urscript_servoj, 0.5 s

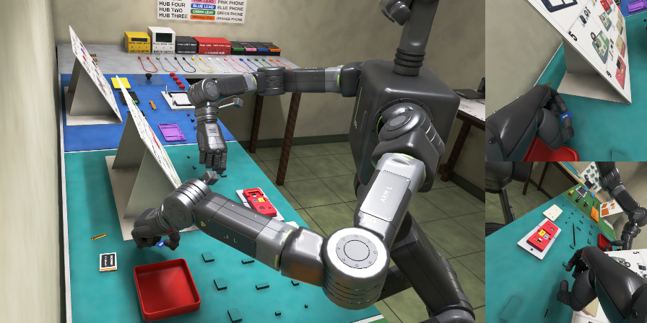R joints 78 21 -79 80 108 -76 -66, 444 5 65, -1 0 -100, -49 87 0, 10, tips 17 29 107, 18 64 108, 6 43 74, -10 40 66, -21 39 59. L joints 48 63 -52 95 81 -52 6, 505 307 27, -10 -21 -97, -94 35 2, 3, tips 18 -33 107, 18 -59 108, 6 -43 70, -10 -41 62, -21 -40 56. Torso joints 278. Base. Camera 306 993 634, 6 -88 -47, -99 -13 12
servoj([1.3532, 0.3683, -1.3836, 1.3946, 1.8931, -1.3253, -1.1515]) # right
rq_move(230) # right
set_thumb([0.017, 0.029, 0.107]) # right
set_index([0.018, 0.064, 0.108]) # right
set_middle([0.006, 0.043, 0.074]) # right
set_ring([-0.010, 0.040, 0.066]) # right
set_little([-0.021, 0.039, 0.059]) # right
servoj([0.8441, 1.1082, -0.9003, 1.6645, 1.4085, -0.9043, 0.1109]) # left
rq_move(247) # left
set_thumb([0.018, -0.033, 0.107]) # left
set_index([0.018, -0.059, 0.108]) # left
set_middle([0.006, -0.043, 0.070]) # left
set_ring([-0.010, -0.041, 0.062]) # left
set_little([-0.021, -0.040, 0.056]) # left
set_torso([0.278])
set_base([0.000, 0.000, 0.0000])

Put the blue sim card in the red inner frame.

servoj([1.3529, 0.3676, -1.3836, 1.3924, 1.8932, -1.3257, -1.1527]) # right
rq_move(229) # right
set_thumb([0.017, 0.030, 0.107]) # right
servoj([0.7379, 1.2514, -0.8966, 2.0426, 1.0775, -0.8825, 0.6843]) # left
rq_move(252) # left
set_thumb([0.018, -0.034, 0.106]) # left
set_index([0.019, -0.057, 0.107]) # left
set_middle([0.006, -0.043, 0.069]) # left
set_base([0.000, 0.000, -0.0003])
